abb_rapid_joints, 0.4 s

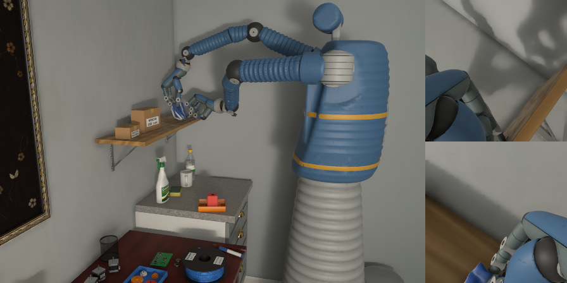R joints 121 -2 -5 51 6 -47 -2, 912 -264 1416, -23 0 -97, 97 0 -23, 0, tips 27 68 195, 37 92 200, 7 87 198, -22 86 194. L joints 91 -18 57 65 6 65 -76, 845 -317 1339, 78 -2 -63, -57 40 -72, 0, tips 37 -70 129, 32 -77 198, 11 -70 120, -18 -65 107. Torso joints 639. Camera 128 1709 1637, 26 -94 -21, -96 -27 0
T_ROB_R: MoveAbsJ [121.0,-2.4,-4.6,50.6,6.2,-46.6,-2.5], vmax, fine, tool0;
T_ROB_R: g_MoveTo 0.0;
T_ROB_R: Set_thumb [27.4,67.8,195.5];
T_ROB_R: Set_index [36.6,92.0,199.6];
T_ROB_R: Set_middle [6.8,87.4,197.8];
T_ROB_R: Set_ring [-21.7,85.7,193.8];
T_ROB_L: MoveAbsJ [91.1,-17.9,57.0,65.3,6.2,65.4,-76.5], vmax, fine, tool0;
T_ROB_L: g_MoveTo 0.0;
T_ROB_L: Set_thumb [36.6,-70.2,128.7];
T_ROB_L: Set_index [31.7,-76.8,198.4];
T_ROB_L: Set_middle [10.6,-70.0,120.0];
T_ROB_L: Set_ring [-18.4,-64.6,106.6];
Set_torso [638.9];

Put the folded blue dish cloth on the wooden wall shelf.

T_ROB_R: MoveAbsJ [120.8,-2.3,-4.5,50.6,6.3,-46.0,-2.5], vmax, fine, tool0;
T_ROB_R: Set_thumb [28.7,84.6,189.1];
T_ROB_R: Set_index [36.3,78.0,194.2];
T_ROB_R: Set_middle [7.1,83.8,196.1];
T_ROB_R: Set_ring [-21.7,85.6,193.8];
T_ROB_L: MoveAbsJ [91.1,-18.0,57.0,65.3,6.2,65.4,-76.5], vmax, fine, tool0;
T_ROB_L: Set_thumb [36.6,-70.4,128.4];
T_ROB_L: Set_index [31.7,-76.6,198.3];
T_ROB_L: Set_middle [10.4,-69.6,119.5];
T_ROB_L: Set_ring [-18.6,-64.0,107.2];
